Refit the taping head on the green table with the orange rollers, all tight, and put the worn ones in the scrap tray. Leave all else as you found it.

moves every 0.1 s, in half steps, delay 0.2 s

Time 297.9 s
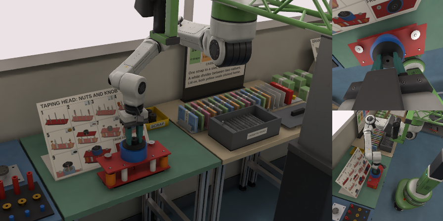C526 R472695569500600500596500527032e510606636

R500500500499616502500
R500500500499616502500
R500500500499616502500
R500500500499618502500e531556495
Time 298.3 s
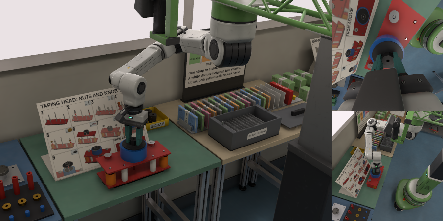C526 R472695569500600500584500446032e515616637

R500500500499618502500
R500500500499616502500
R500500500499616502500e532560486
R500500500499618502500
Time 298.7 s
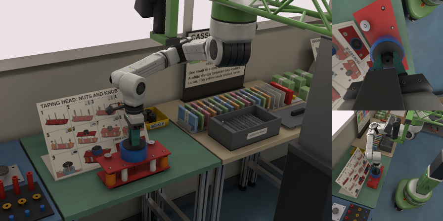C526 R472695569500600500515500401032e521627635

R500500500499618502500
R500500500499616502500
R500500500499616502500e531564470
R500500500499618502500
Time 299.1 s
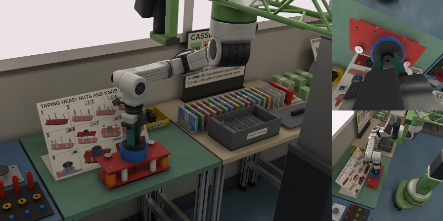C526 R472695569500600500436500423032e527640631

R500500500499618502500
R500500500500616500500e528564456
R500500500500608500510
R500500500502570501500
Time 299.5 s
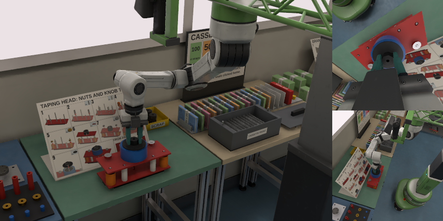C526 R472695569500600500400500497032e532653623

R500500500502528501500
hold
hold
hold
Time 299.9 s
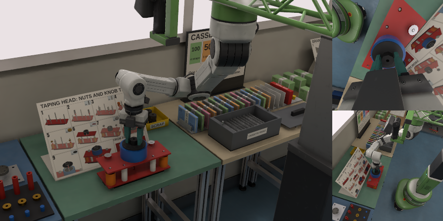C526 R472695570500600500404500529042e534658619

R501498498500490500500
R500498500500452500500
R500500500500410500500
R500500500500388500500e477442543
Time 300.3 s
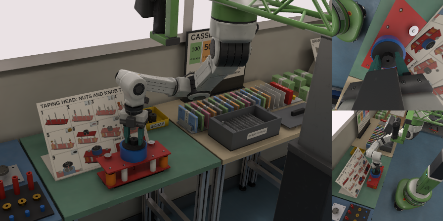C526 R472695569500600500401500515042e533656621

R501500498500384500500
R500498500500384500500
R500498500500382500500
R500500500500382500500e474440526
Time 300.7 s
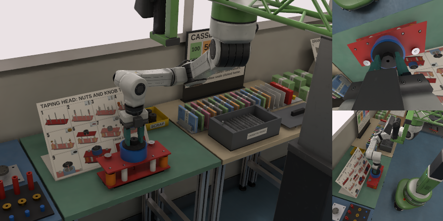C526 R472695569500600501422500438042e528643630

R500500500498384499500
R500498500498384499500
R500498500500384500500
R501500498500384500500e475448511
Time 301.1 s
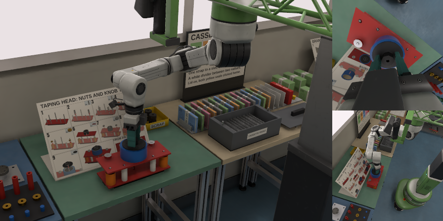C526 R472695569500600500495500400042e522630635

R500500500500382500500
R500498500500382500500
R500498500500384500500
R500500500500384500500
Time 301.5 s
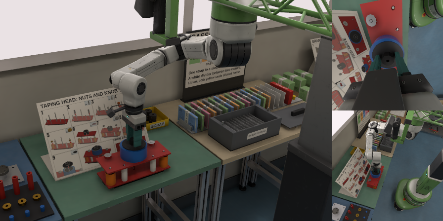C526 R472695569500600500572500430042e516619637

R500500500500384500500e478458499
R500498500500384500500
R501498498500382500500
R501500498500382500500
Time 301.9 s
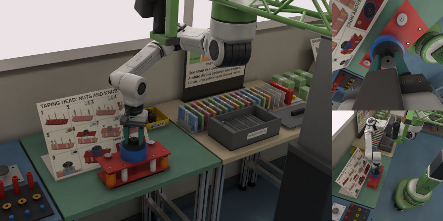C526 R472695569500600500600500507042e511609637

R500500500500382500500
R500498500500384500500e482462494
R500498500501384498500
R500500500501384498500
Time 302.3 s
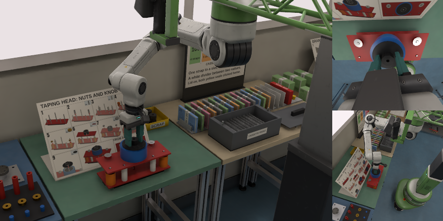C526 R472695569499600500561500579042e506599635

R500500500500382500500
R502500501500382500500
R500498500500390500460e482470487
R500498500500430500460
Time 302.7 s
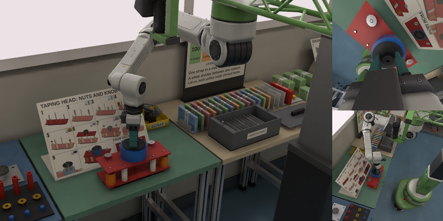C526 R472695569499600500481500598042e501591632

R501500498500474500460
hold
R500500500500500500466
hold
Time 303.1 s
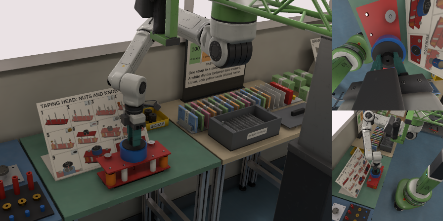C526 R472695569499600500452500588033e500589632

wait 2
R501500498500548500500
R501500498500594500500
R500500500500616500500
R500500500498618499500
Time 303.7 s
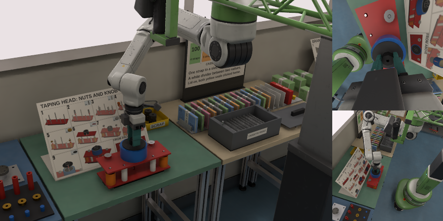C526 R472695569499600500472500596033e501592633

R500500500498616499500
R500500500498616499500e528546512
R500500500500618500500
R500500500500618500500
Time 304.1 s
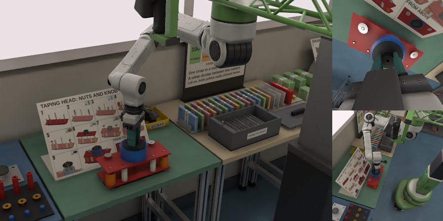C526 R472695569500600500552500585033e506600635

R500500500499618502500
R500500500499616502500
R500500500499616502500
R500500500499616502500
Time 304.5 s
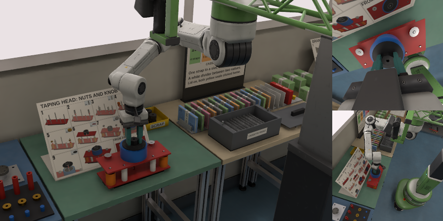C526 R472695569500600501599500516033e511608636

R500500500499618502500e532554500
R500500500499618502500
R500500500499618502500
R500500500499616502500
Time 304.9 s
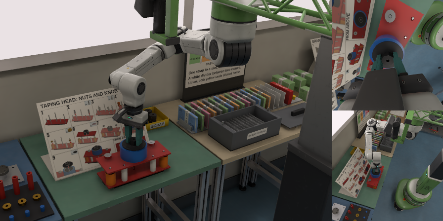C526 R472695569500600500578500437033e516619637

R500500500499616502500e531558490
R500500500499616502500
R500500500499618502500
R500500500500618500500
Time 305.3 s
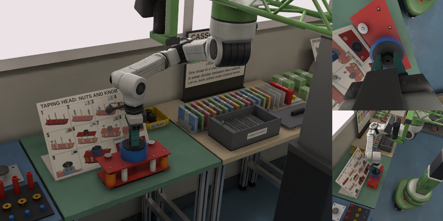C526 R472695569500600500505500400033e522630635

R500500500500618500500e530564475
R500500500500616500500
R500500500500616500500
R500500500500616500500e528564461
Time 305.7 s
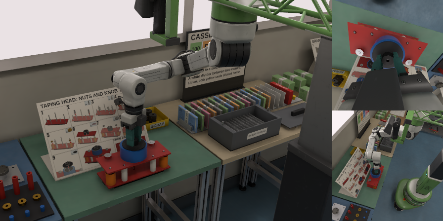C526 R472695569500600500428500431033e528643630

R500500500500618500500
R500500500500610500510
R500500500500570500509
hold
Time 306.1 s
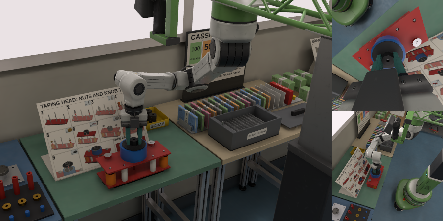C526 R472695569500600500400500507033e534656621

R500500500500504500500
hold
hold
R501498498500492500500
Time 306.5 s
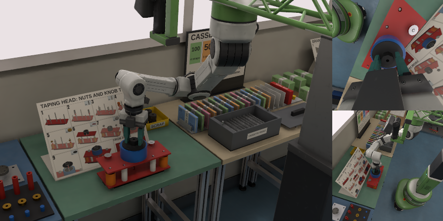C526 R472695570500600500404500528042e534658620

R501498498500452500500
R500500500500408500500
R500500500500386500500
R501500498500382500500e475440539
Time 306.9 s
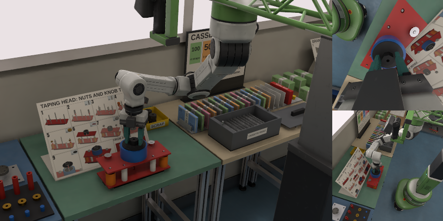C526 R472695569500600500400500506042e532652624

R501498498500382500500
R500498500500382500500
R499498502500382500500
R500500500498382499500e475442521
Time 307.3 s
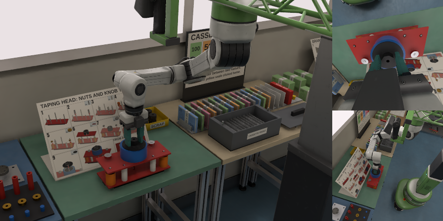C526 R472695569500600501430500429042e526639632

R500500500498382499500
R501500498500382500500
R500498500500382500500
R501498498500380500500e477448511
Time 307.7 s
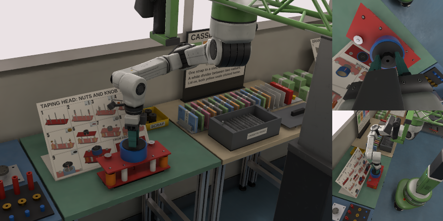C526 R472695569500600500508500400042e520626636

R500498500500380500500
R500500500500382500500
R500500500500382500500
R501498498498382499500
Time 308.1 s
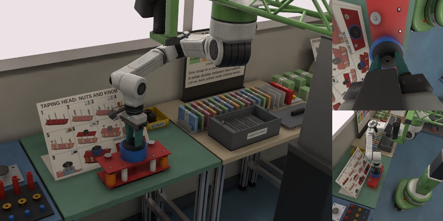C526 R472695569500600501581501441042e514615637

R500498500498382499500e480458498
R500500500500382500500
R500500500500382500500
R500498500500382500500
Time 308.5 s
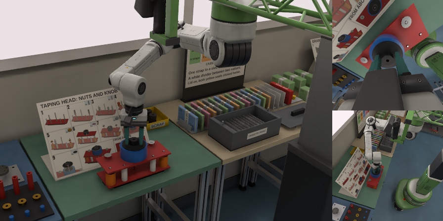C526 R472695569500600500598500522042e509605636

R500498500500382500500
R500500500500388500460
R500500500500428500460
R500500500500472500460
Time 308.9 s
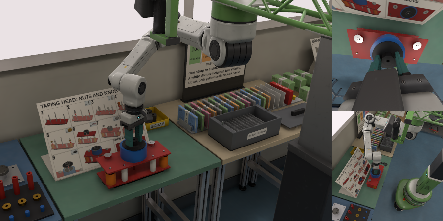C526 R472695569500600500548500588042e504596634

hold
hold
R500498500500500500466
hold
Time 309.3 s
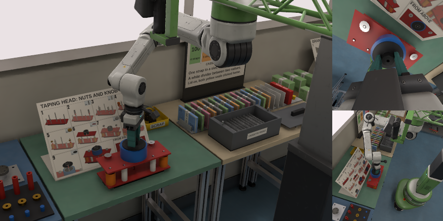C526 R472695569500600500527500596033e503595634

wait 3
R501498498500544500500e513522506
R501498498500586500500
R500498500500606500500
R500498500500608500500
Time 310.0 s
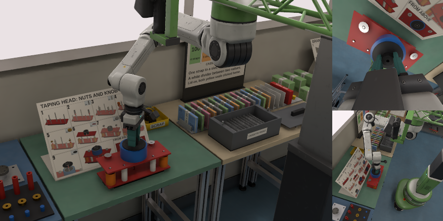C526 R472695569500600500546500589033e505599635

R500498500500608500500
R501498498500606500500
R500498500500606500500
R500498500500606500500e527546504
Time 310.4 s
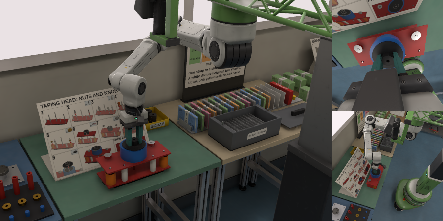C526 R472695569500600500595500531033e509606636

R500498500500608500500
R500498500499608502500
R500498500499606502500
R500498500499606502500
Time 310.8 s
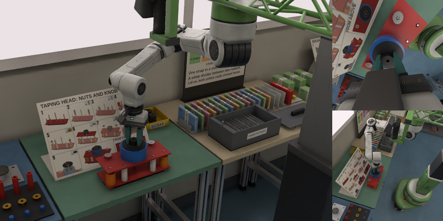C526 R472695569500600500590500456033e515616637

R500498500499608502500
R500498500499608502500
R500498500499606502500e530554489
R500498500499600502500
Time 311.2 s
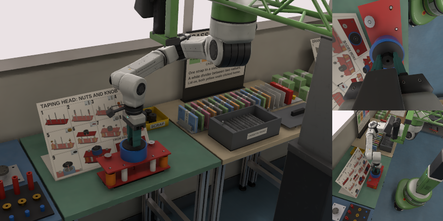C526 R472695569500600500533500406033e519625636

R500498500499574502500
R500498500499546502500
R500498500499530502500
R500498500499528502500
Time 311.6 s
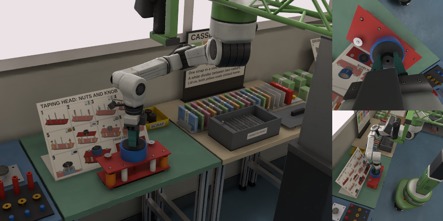C526 R472695569500600500473500404033e524633634

R500498500499528502500
R500498500499526502500
R500498500499526502500
R500498500499526502500
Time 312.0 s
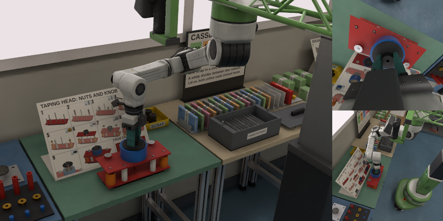C526 R472695569500600500453500412033e525636633

R500498500500528500500
R500498500500528500500
R500498500500522500500
R500500500500500500500
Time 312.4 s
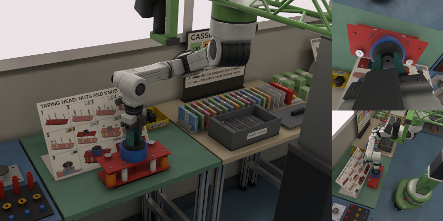C526 R472696569500600500438500422033e526639632

hold
hold
hold
hold
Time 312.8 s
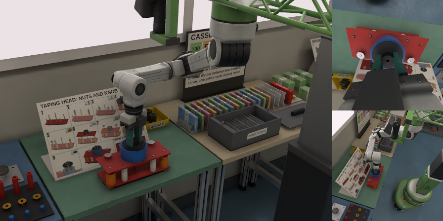C526 R472695569500600500435500424033e526639632

R500500500500496500517
hold
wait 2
R501498498
hold
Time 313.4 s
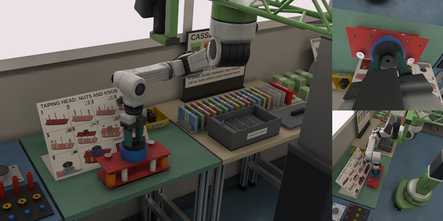C526 R472696569500600500436500423050e526639632

hold
hold
R500488500
R500472500500500500530
R506444499
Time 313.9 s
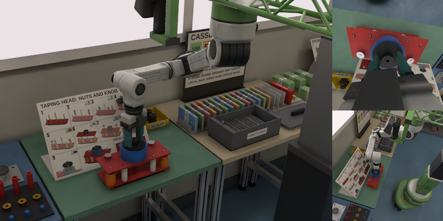C526 R472695569500600500436500423050e526638632

R514422498e482450519
R518412496e477430525
R518416496e475420524
R515436496e480428518
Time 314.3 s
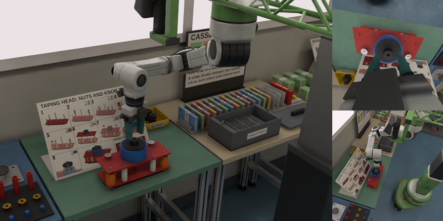C526 R474683569500600500436500423057e523629635

R511458498e489450512
R506480499
hold
R500500500
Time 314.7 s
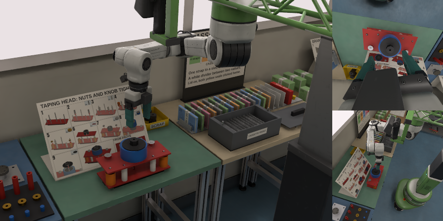C526 R476671569500600500436500423080e520618638

hold
hold
hold
hold
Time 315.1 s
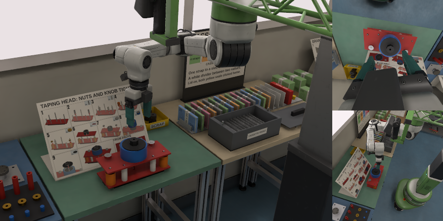C526 R476670568500600500436500423080e520618638

hold
hold
hold
hold
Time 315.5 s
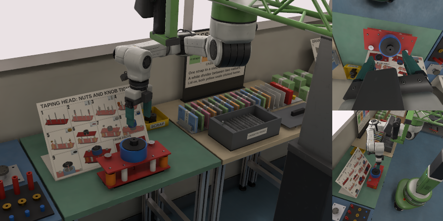C526 R476670568500600500436500423080e520618638

done
